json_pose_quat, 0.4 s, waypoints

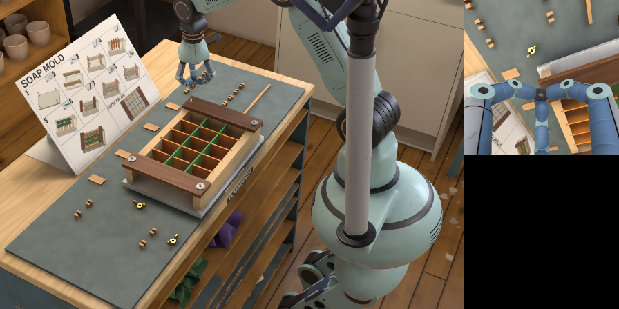R 517 -80 136, 0 -1 -100, -64 77 -1, 16, tips 0 -17 132, 14 7 132, -13 8 132. Base. Camera -287 1176 1168, 35 -66 -66, -88 -48 1
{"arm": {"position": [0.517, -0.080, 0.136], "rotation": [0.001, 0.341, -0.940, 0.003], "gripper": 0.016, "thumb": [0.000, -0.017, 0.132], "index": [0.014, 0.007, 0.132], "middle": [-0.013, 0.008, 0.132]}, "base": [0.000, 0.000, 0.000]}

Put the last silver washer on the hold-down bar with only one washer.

{"arm": {"position": [0.510, -0.049, 0.110], "rotation": [0.003, 0.341, -0.940, -0.001], "gripper": 0.001, "thumb": [0.000, -0.014, 0.130], "index": [0.010, 0.005, 0.130], "middle": [-0.009, 0.004, 0.129]}}
